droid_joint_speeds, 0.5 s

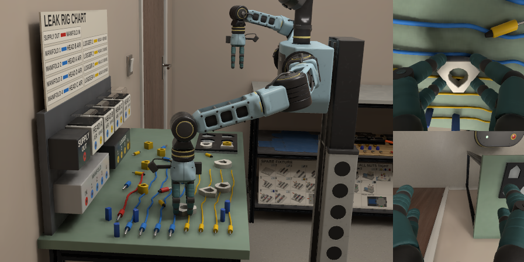R joints 53 117 -26 128 -58 103 114, 274 -386 287, 0 0 -100, 0 100 0, 112, tips 19 -66 131, 19 66 131, -19 66 131, -19 -66 131. L joints 76 81 -93 70 -86 74 -93, 419 591 19, 0 0 -100, 15 -99 0, 28, tips 19 22 130, 19 -23 131, -19 -24 131, -19 24 131. Torso joints 710. Base. Camera 307 1785 542, 6 -97 -25, -100 -7 2

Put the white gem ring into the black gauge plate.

[0.00, 0.00, 0.00, 0.00, 0.00, 0.00, 0.00, 0.00, 0.000, 0.000, 0.000, 0.000, 0.000, 0.000, 0.000, 0.000, 0.000, 0.000, 0.000, 0.000, 0.15, 0.18, 0.14, 0.60, -0.13, 0.28, 0.39, 0.88, 0.000, 0.000, 0.000, 0.000, 0.000, 0.000, 0.000, 0.000, 0.000, 0.000, -0.003, -0.001, 0.000, 0.000, 0.000, 0.000]
